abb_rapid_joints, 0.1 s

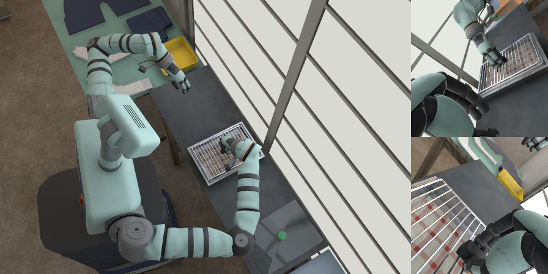R joints 92 41 -64 93 -93 73 123, 491 41 54, -3 4 -100, -23 97 5, 8, tips 13 31 104, 17 51 105, 5 51 105. L joints 4 81 43 135 134 -85 19, 384 283 169, 9 -11 -99, -63 76 -15, 22, tips 13 -22 104, 18 -56 105, 3 -57 105. Torso joints 130. Base. Camera 270 -467 1308, 12 42 -90, 96 -28 -1
T_ROB_R: MoveAbsJ [91.9,40.5,-64.4,93.2,-93.2,73.1,122.6], vmax, fine, tool0;
T_ROB_R: g_MoveTo 7.9;
T_ROB_R: Set_thumb [13.2,30.6,104.3];
T_ROB_R: Set_index [17.3,51.0,105.2];
T_ROB_R: Set_middle [4.8,51.3,104.9];
T_ROB_L: MoveAbsJ [3.6,80.8,42.6,134.6,133.7,-85.4,19.2], vmax, fine, tool0;
T_ROB_L: g_MoveTo 21.7;
T_ROB_L: Set_thumb [12.5,-22.2,104.2];
T_ROB_L: Set_index [17.6,-56.5,105.2];
T_ROB_L: Set_middle [3.3,-56.6,105.1];
Set_torso [129.7];
Set_base [0.0,0.0,0.0];

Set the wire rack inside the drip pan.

T_ROB_R: MoveAbsJ [91.7,40.5,-64.4,93.1,-93.4,72.9,121.9], vmax, fine, tool0;
T_ROB_R: g_MoveTo 0.0;
T_ROB_R: Set_thumb [17.9,59.7,89.3];
T_ROB_R: Set_index [17.0,30.5,95.4];
T_ROB_R: Set_middle [4.4,41.2,100.3];
T_ROB_L: g_MoveTo 22.0;
T_ROB_L: Set_index [17.5,-56.6,105.2];
T_ROB_L: Set_middle [3.2,-57.0,105.4];
